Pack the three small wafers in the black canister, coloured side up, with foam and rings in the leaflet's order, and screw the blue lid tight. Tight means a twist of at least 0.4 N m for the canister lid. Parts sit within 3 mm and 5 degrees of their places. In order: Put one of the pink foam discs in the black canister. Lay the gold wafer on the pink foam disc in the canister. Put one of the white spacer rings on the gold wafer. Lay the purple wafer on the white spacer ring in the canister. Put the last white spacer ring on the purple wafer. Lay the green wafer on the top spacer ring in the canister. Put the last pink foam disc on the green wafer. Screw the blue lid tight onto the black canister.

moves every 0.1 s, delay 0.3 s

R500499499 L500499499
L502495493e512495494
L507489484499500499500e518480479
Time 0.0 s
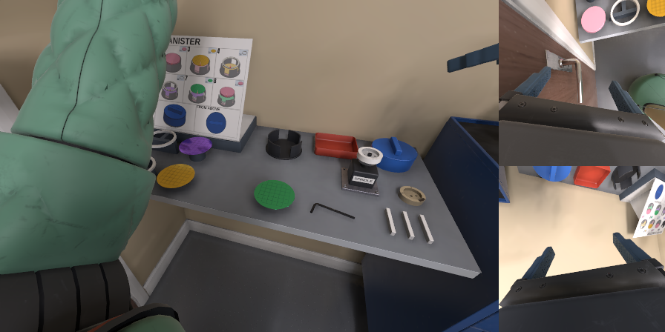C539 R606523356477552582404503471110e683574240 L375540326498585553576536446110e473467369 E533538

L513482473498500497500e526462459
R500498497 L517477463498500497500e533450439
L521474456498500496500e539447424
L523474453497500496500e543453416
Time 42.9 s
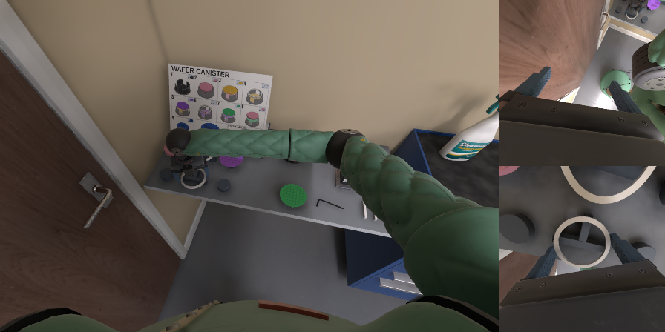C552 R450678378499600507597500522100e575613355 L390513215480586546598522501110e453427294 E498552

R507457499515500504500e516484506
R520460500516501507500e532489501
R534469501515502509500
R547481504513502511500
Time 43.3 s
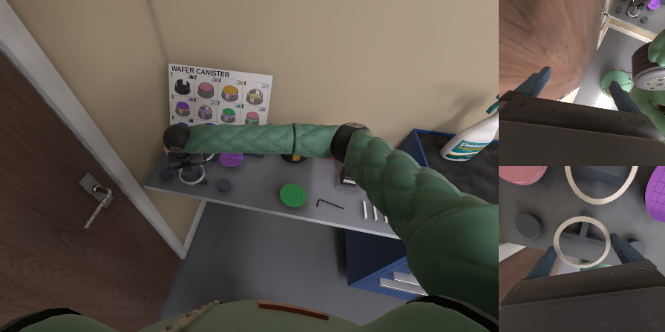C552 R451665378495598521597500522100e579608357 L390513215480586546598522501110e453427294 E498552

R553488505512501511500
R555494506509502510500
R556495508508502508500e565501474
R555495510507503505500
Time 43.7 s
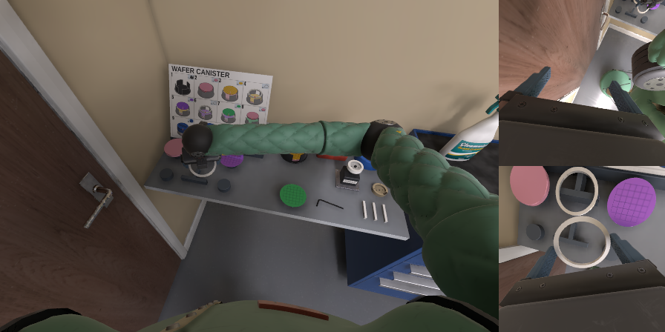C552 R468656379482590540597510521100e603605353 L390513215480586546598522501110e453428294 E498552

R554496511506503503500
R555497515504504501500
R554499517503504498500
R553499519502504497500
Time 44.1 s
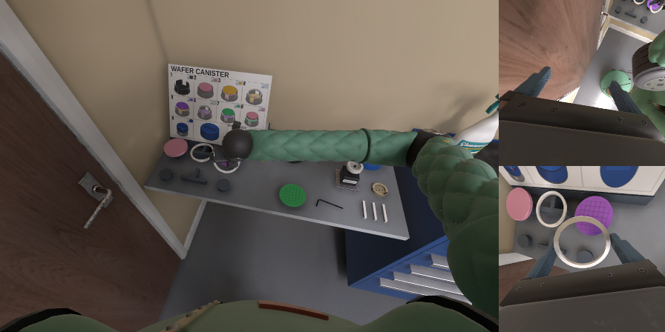C552 R490654383477584549597516519100e627604343 L390513215480586546598522501110e452427294 E498552

R553499520500504496500
R555500522497505496500
R552501522494505495500
R549502524490504495500
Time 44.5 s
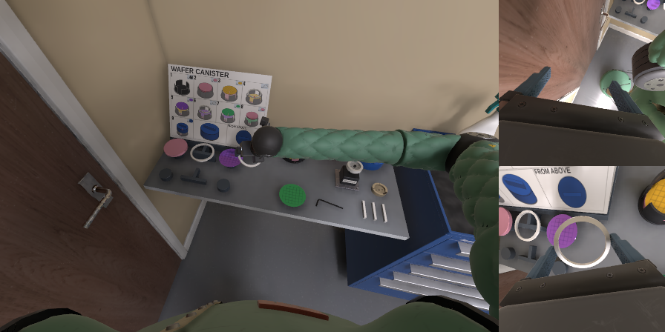C552 R513654391482583553598513514100e644598334 L390513215480586546598522501110e452428295 E498552

R547503525487503495500
R542503525484503495500
R539504525482503495500
R536503524481503495500
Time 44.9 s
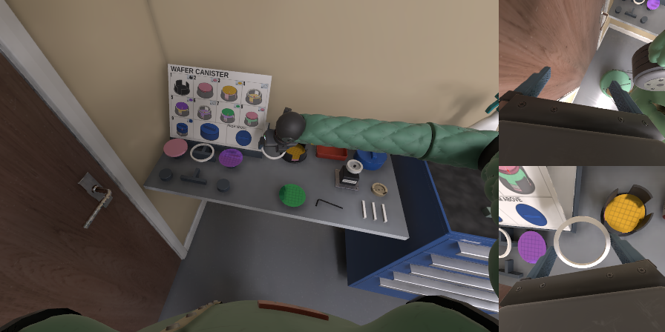C552 R534656401490590542599508507100e654590329 L389513215480586546598522501110e451428295 E498552

R534505522482503495500
R527511518485502496500
R520518514489501497500
R510521506494501498500
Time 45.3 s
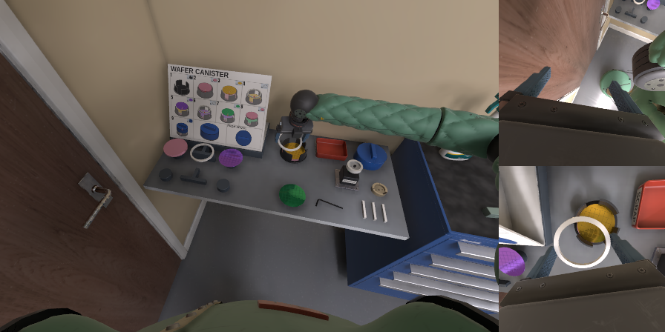C552 R550658411497598518600502501100e654584331 L389513215480586546598522501110e451428294 E498552

R503519501
R500511499
R499503499
hold
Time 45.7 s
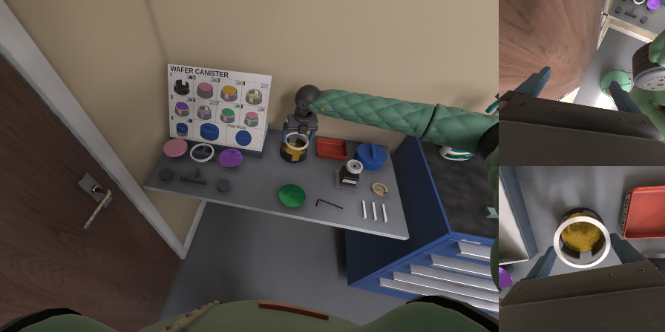C552 R556666415500600506600500500100e651586332 L389513215480586546598522501110e451427294 E498552

hold
hold
hold
R498498499
R497498499
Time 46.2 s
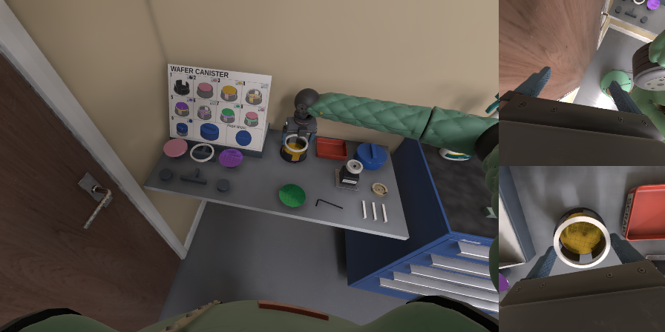C552 R556668415500600507600500500100e651587333 L389513215480586546598522501110e451427294 E498552

hold
hold
hold
R500501499
R500504500
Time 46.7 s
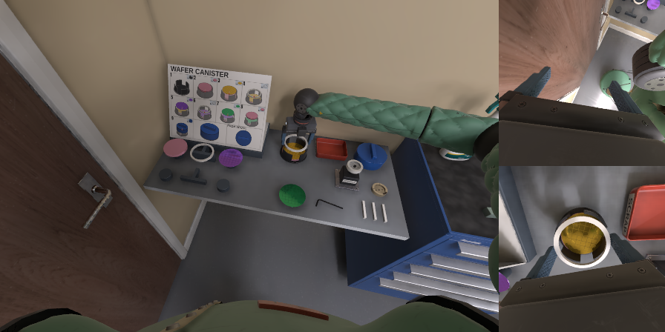C552 R555668415500600507600500500100e651587333 L389513215480586546598522501110e451427294 E498552

R499507500
R498507499
R499508498
R499509498
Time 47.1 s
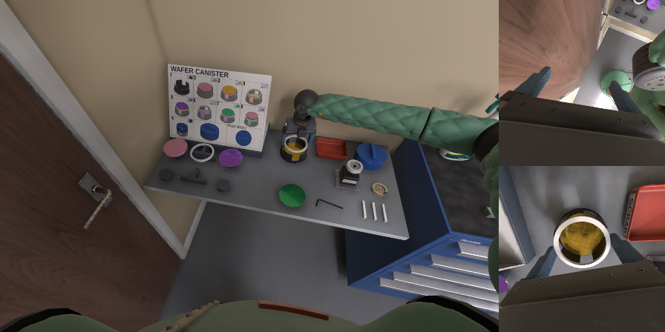C552 R555670415500600507600500500100e650588333 L389513215480586546598522501110e451427294 E498552

R499511499
R499513499
R500514499
R500513499
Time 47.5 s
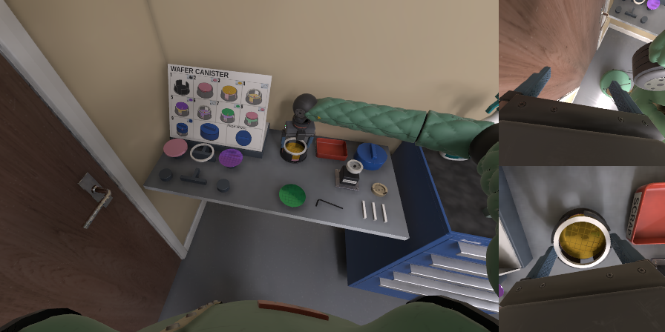C552 R555674415500600507600500500100e649590333 L389513215480586546598522501110e451427294 E498552

R499507499
R499501499
hold
hold
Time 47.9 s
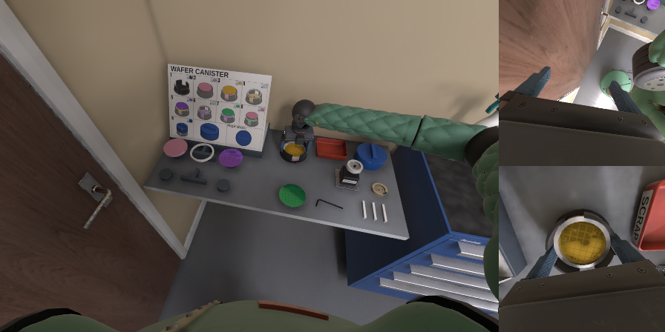C552 R555680415500600507600500500100e648592333 L389513215480586546598522501110e451427294 E498552

R499498499500500500510
hold
hold
hold
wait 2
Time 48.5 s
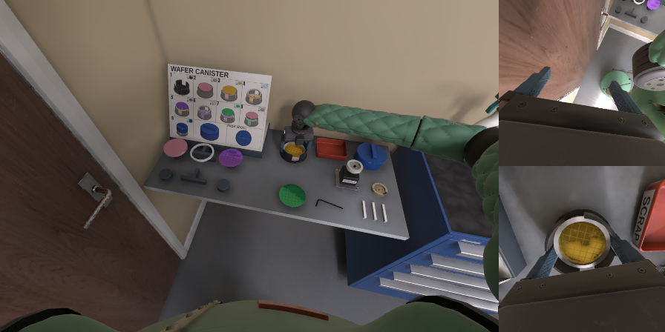C552 R555680415500600507600500500109e648592333 L389513215480586546598522501110e451427294 E498552

R499492499
R499482499
R499467499501500500500
R498455498
R492453496505499501500
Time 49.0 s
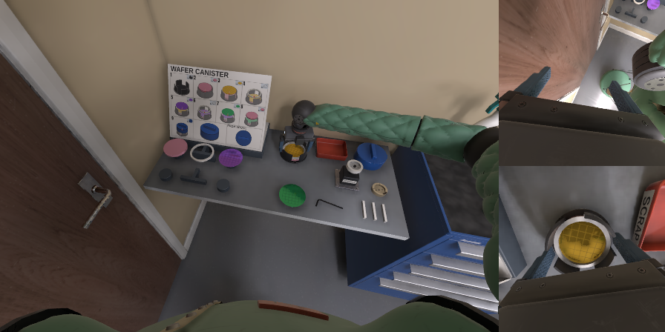C552 R555678415500600507600500500110e649591333 L389513215480586546598522501110e451427294 E498552

R482463491511498502500
R475474489516498502500
R473485488518498503500
R469491487518497503500
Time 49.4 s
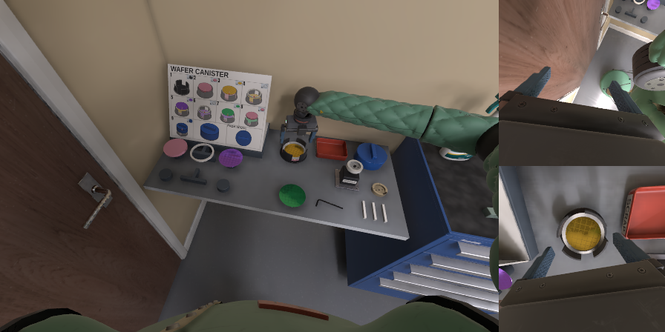C552 R553662414499599512600501501110e653585331 L389513215480586546598522501110e451427294 E498552

R464493485518496503500
R455493483516495503500
R450495483511495504500
R447498484505495503500
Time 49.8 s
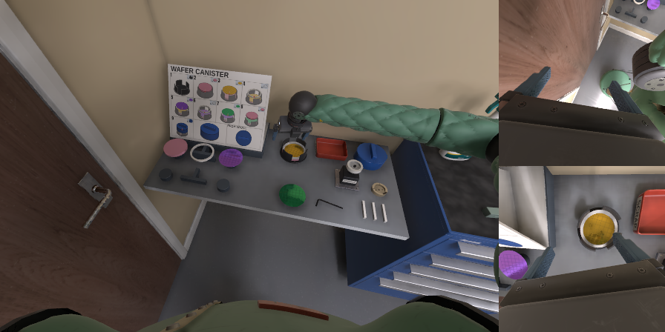C552 R541656410495593536600504505110e653587330 L389513215480586546598522501110e451428295 E498552

R444499485501494502500
R445502487498494500500
R444505489496494498500
R446508492494495496500
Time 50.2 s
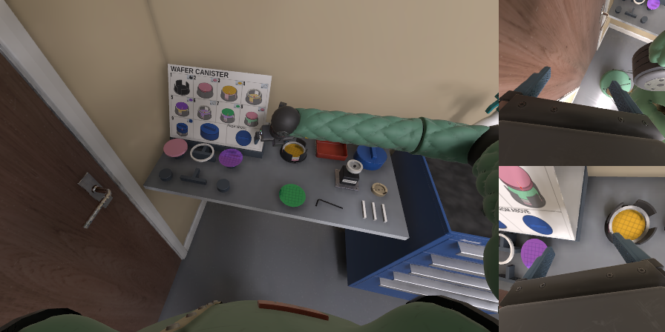C552 R521655404488587548599507513110e643593337 L389513215480586546598522501110e451428295 E498552

R451510495492496494500
R458510497492497494500
R469508498494498495500
R482504498497499497500
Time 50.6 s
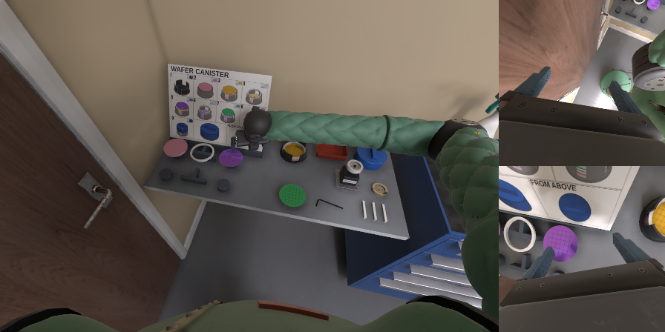C552 R499658400488590541598505520110e624596348 L390513215480586546598522501110e452428294 E498552

R493501498
hold
hold
hold
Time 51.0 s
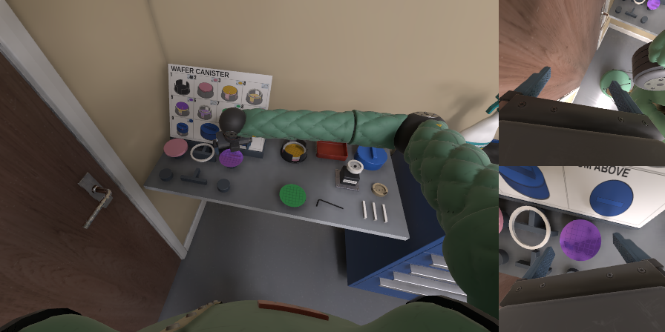C552 R488661400493594534597500522110e614597352 L390513215480586546598522501110e452427294 E498552

hold
hold
hold
R501499499
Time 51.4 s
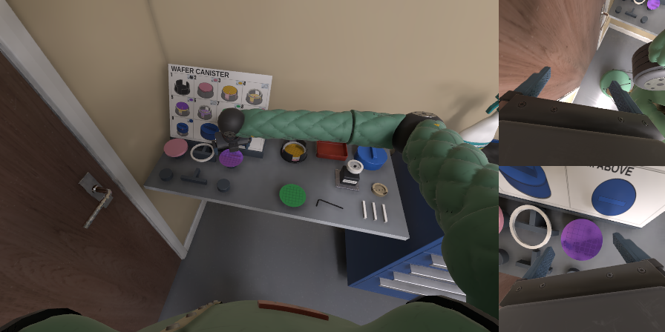C552 R488661400492594534597500522110e614597353 L390513215480586546598522501110e452427294 E498552

hold
hold
hold
R499502500497500499500
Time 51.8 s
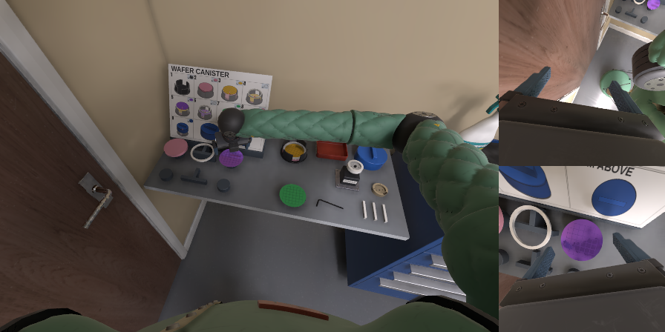C552 R488661400492594534597500522110e614597352 L390513215480586546598522501110e452427294 E498552

R499506500493500498500
R498511500489500498500
R498515500487500497500
R497516500487500497500
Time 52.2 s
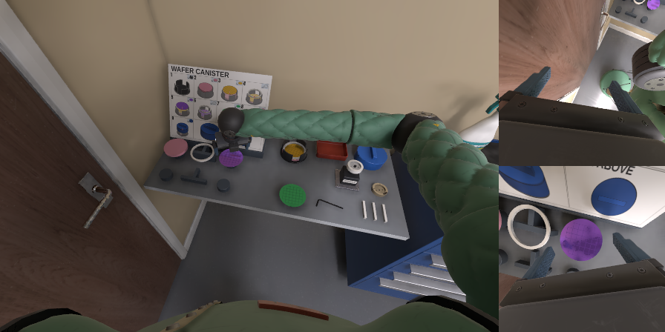C552 R488663400493595529597500522110e613597353 L390513215480586546598522501110e452427294 E498552

R497515499487500497500
R499514499491500498500
R500514499495500498500
R501508499
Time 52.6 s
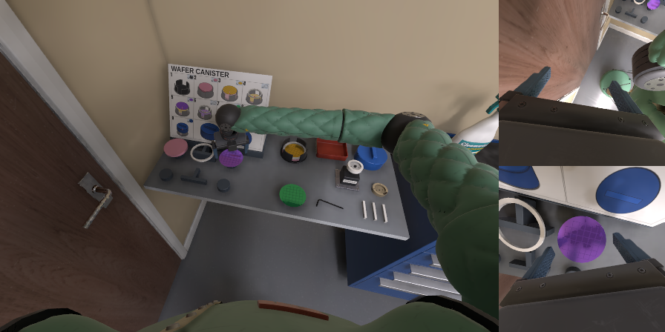C552 R487669400497599511597500522110e607599354 L390513215480586546598522501110e452427294 E498552

hold
R500498499
R500499499500500500486
hold
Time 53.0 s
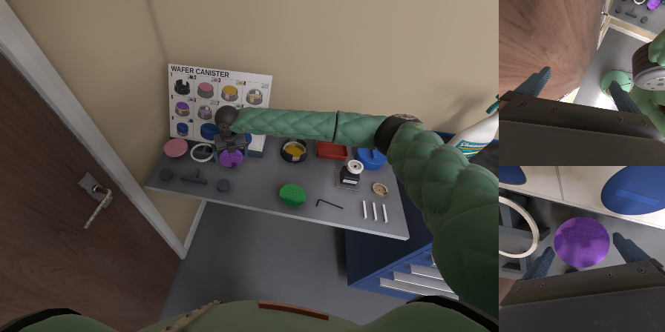C552 R487674400499600507597500522110e605600354 L390513215480586546598522501110e452427294 E498552

R501498499
R501498499
hold
hold
hold
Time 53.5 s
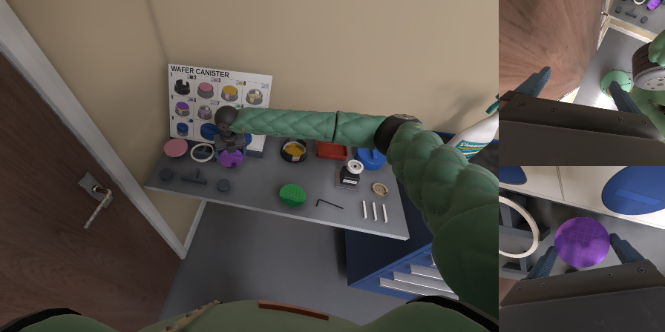C552 R487674400499600507597500522099e605600354 L390513215480586546598522501110e452427294 E498552

hold
hold
R500498498
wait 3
R501488499503500501500
R501477498507500502500
R502468498512500503500
